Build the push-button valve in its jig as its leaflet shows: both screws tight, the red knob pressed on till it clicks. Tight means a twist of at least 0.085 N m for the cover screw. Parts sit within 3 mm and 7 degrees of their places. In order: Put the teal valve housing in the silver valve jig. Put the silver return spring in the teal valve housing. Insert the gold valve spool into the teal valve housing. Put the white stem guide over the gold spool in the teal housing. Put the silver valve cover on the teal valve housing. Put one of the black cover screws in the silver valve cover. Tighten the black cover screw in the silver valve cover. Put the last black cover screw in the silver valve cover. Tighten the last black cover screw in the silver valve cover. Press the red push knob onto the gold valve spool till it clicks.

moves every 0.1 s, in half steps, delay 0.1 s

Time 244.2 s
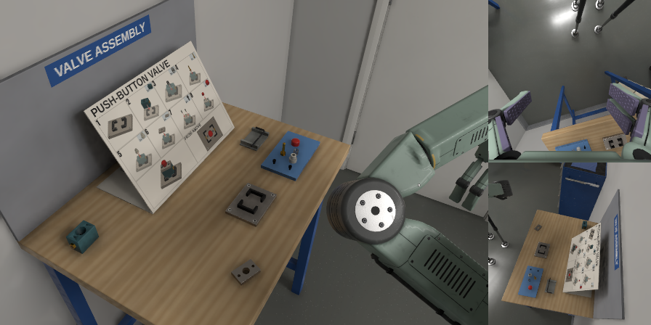C542 R624640387500600500425500434120e551611344

hold
B504500505
B515499516
B530498533
B544497548
B554497559
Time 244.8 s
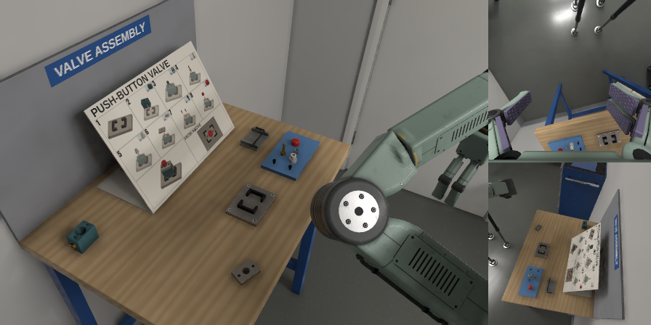C542 R612639390500600500429500429120e544611344

B561497566
B562497568
B559498565
B553498558
B542498546
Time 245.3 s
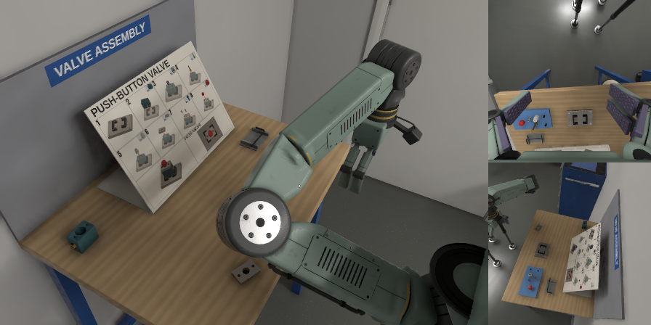C542 R563640398500600500448500415120e509611337

B528498532
B513499516
hold
hold
hold
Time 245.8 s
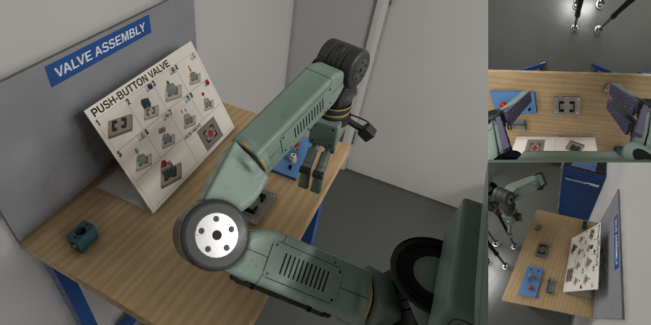C542 R546640398500600500455500411120e494611331

hold
hold
hold
R476502497500492500460
R449506496500484500460
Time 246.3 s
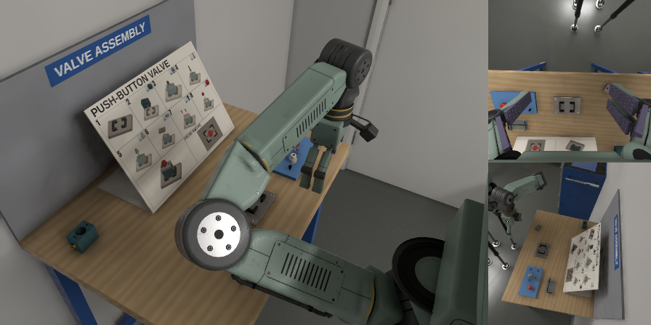C542 R546640398500600500455500411120e495611331

R421508492500476500460e492516450
R403510491500470500460e503494426
R391512489500464500460e506492423
R384512489500464500460e504504437
R386514490499464502465
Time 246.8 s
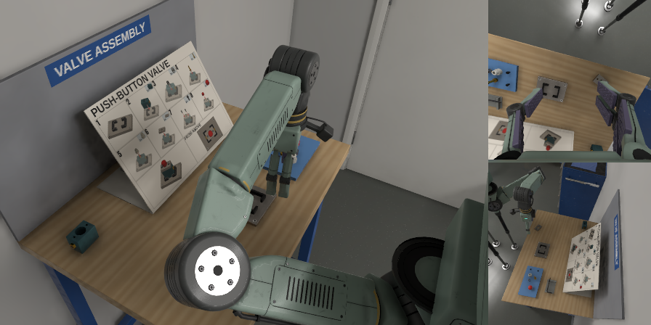C542 R523642395501600500479500402086e494612317

R386516490499464502500
R384516489501464502500
R384516489501464502500
R384518489499462502500
R384520489499462502500
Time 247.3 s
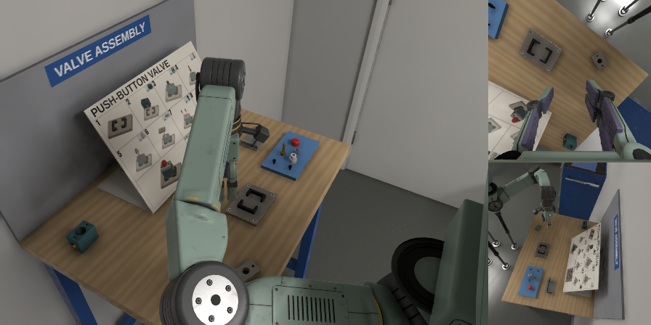C542 R493646392501600500512500401056e494616308

R386520490501464502500
R386520490501464502500
R384522491499464502500
R386524492499464502500
R388524492499464502500
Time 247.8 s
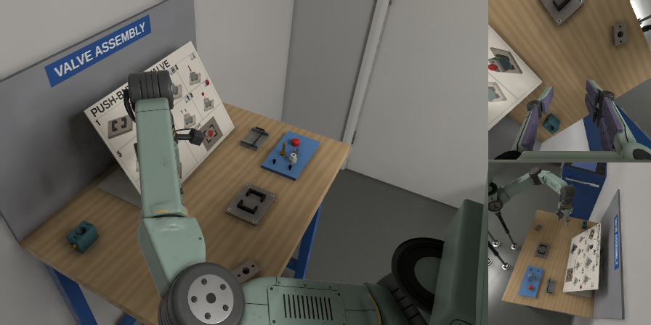C542 R463652389501600500543499410056e493619308

R388526490501462502500
R388530492501464504500
R388532492499464504500
R390538493499464502500
R392542494501464502500
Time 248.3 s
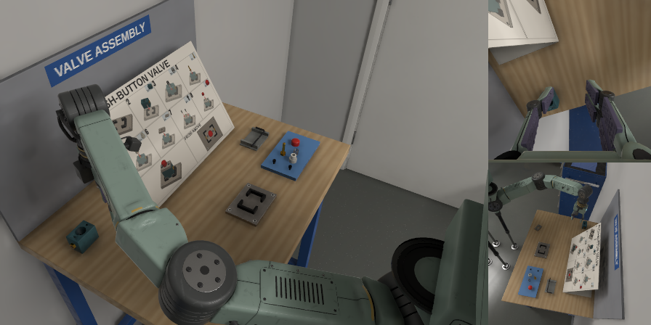C542 R434659386501600500571499429056e490622318

R404550495501466504500
R420552497499468504500
R452550501499478504500
R474542503499486504500
R491526502
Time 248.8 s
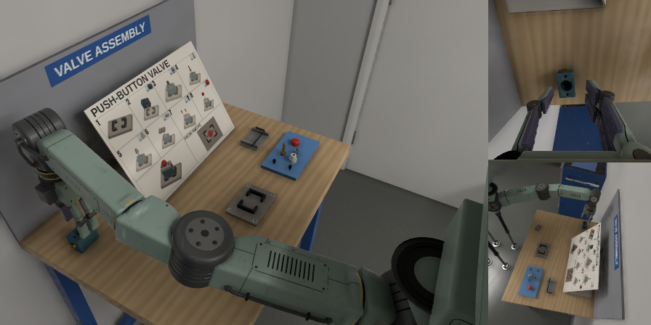C542 R414673384500600500587499451056e489630337

hold
hold
hold
hold
hold
R499508504501496498500
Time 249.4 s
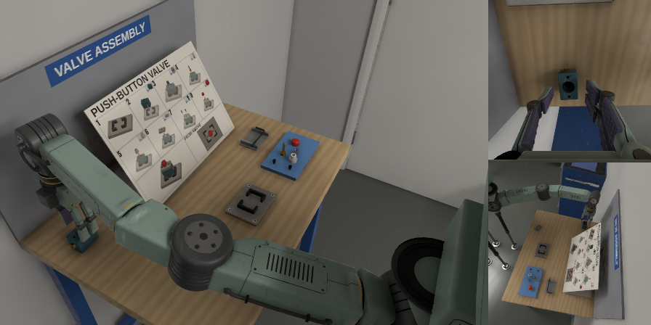C542 R414674384500600500587500451056e489630337

R498520508501490498500
R498530508500490500500
R499534504500494500500
R500530500502496501500
R500524500
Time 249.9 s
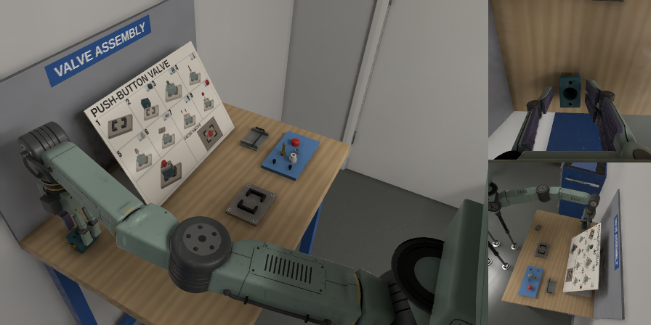C542 R413680385500600500590500456056e489633338

R501514498
hold
hold
R499500502500500500460
R499500502500500500460
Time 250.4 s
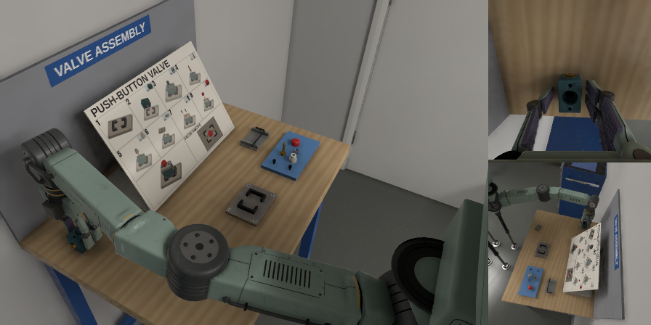C542 R413683385500600501590500457056e488634335

R500500500500500500460
R500500500500500500460
R500500500500500500460
hold
hold
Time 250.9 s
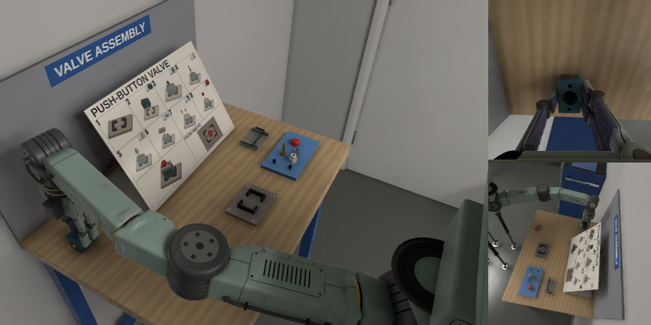C542 R413683385500600500590500457036e488634335

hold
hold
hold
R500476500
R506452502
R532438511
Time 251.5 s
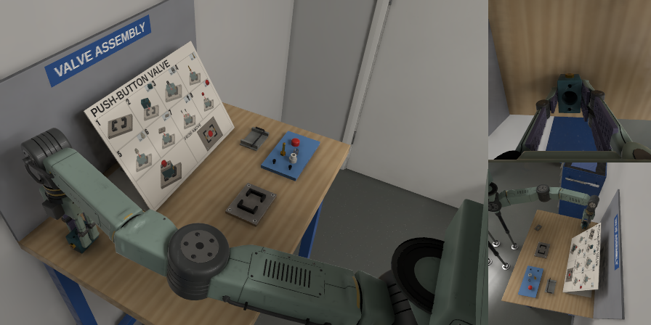C542 R413682385500600500590500457036e488634336

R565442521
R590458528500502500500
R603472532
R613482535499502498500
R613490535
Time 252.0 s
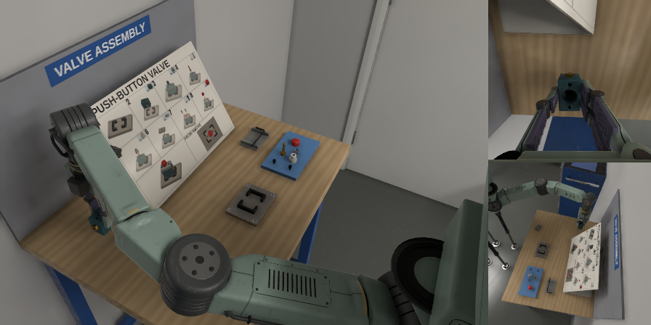C542 R430670391499600501590501456033e489627324

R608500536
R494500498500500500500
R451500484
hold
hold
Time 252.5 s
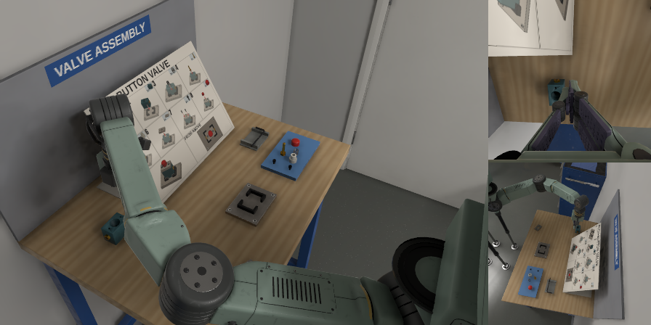C542 R441668394498600500590501456000e489626320

hold
R483498495500500500540
R465498490501502498540
R454506487501502498540
R456520487500502500540
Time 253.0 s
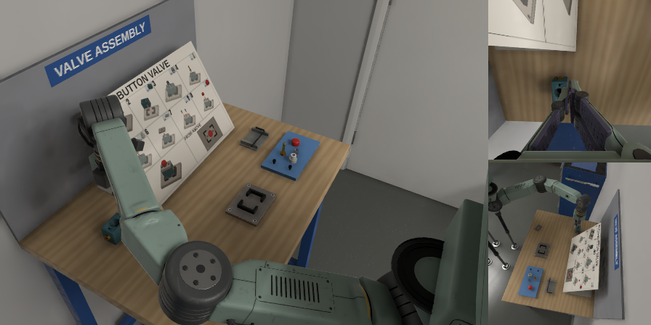C542 R438668394499600500589501455003e489626321

R467528491500500500540
R484528497500500500537
R496518501
hold
hold
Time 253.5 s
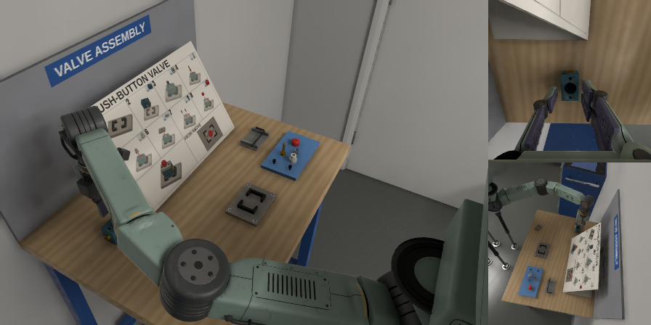C542 R431674392500600500589500454051e488629324

hold
R501510498
R501522498500498500500
R501532498
R500534500500498500500
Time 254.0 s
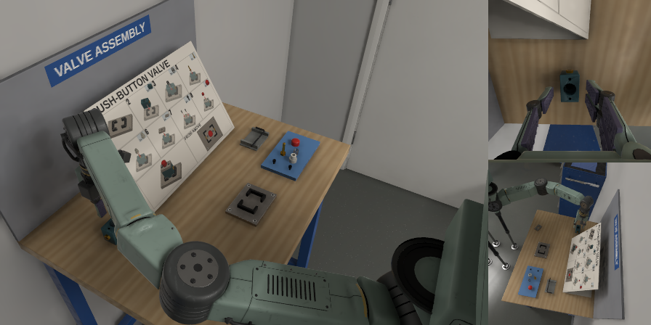C542 R431676392500600500589500455056e488630323

R500532500
R500524500
R500512500
hold
hold
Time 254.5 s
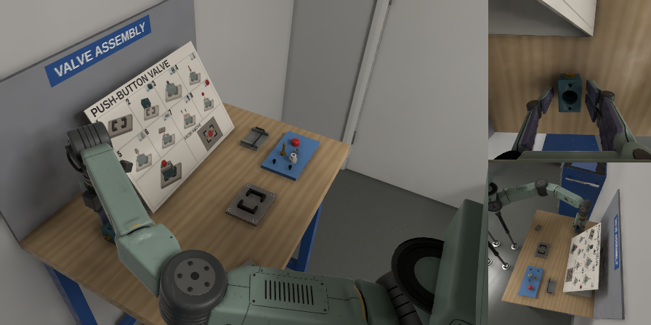C542 R431683392500600500590500456056e487634322

R500500500500500500460
R500500500500500500460
R500500500500500500460
R500500500500500500460
R500500500500500500460
R500500500500500500464
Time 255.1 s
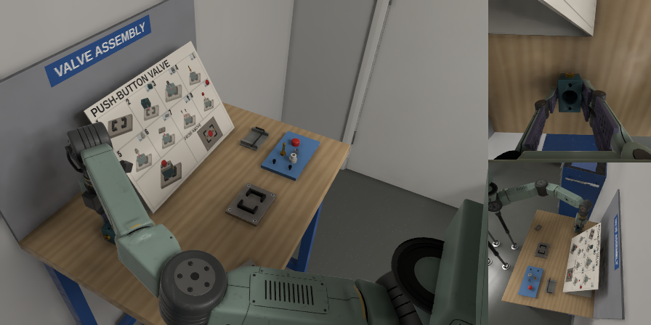C542 R431683392500600500590500456036e487634322

hold
hold
hold
hold
R506478502
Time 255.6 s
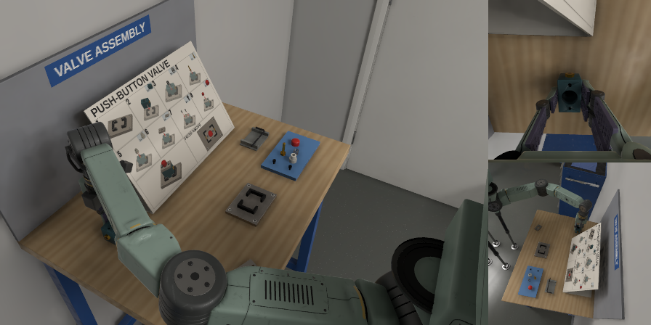C542 R431683392500600500590500456036e487634322

R518456503500502500500
R548446508502504501500
R580452513500506500500
R602472521500508500500
R607488527
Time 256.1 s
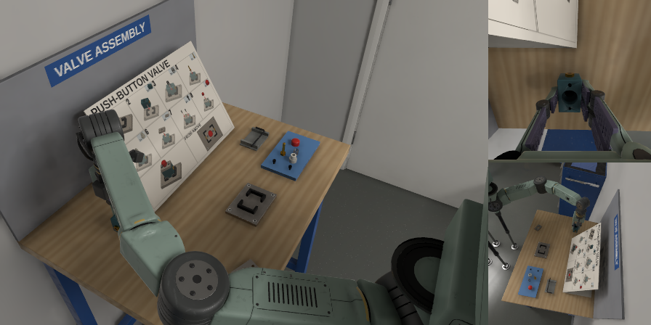C542 R440674393500600500589500454036e489629318

R611498532501504498500
R610498536
R612498539
R609498540
R609498542
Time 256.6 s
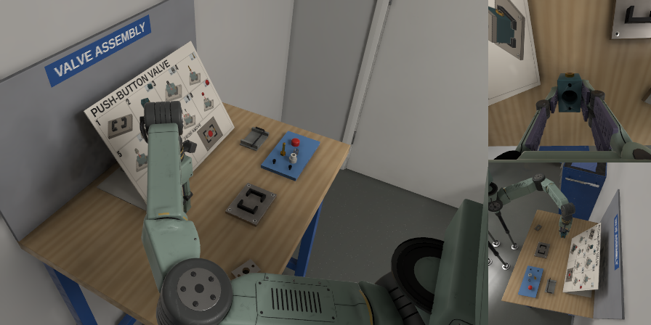C542 R469674402499600500587501451036e489627315

R609498542501498498500
R609500540
R609500540501498498500
R600502537500498500500
R589502532500498500500
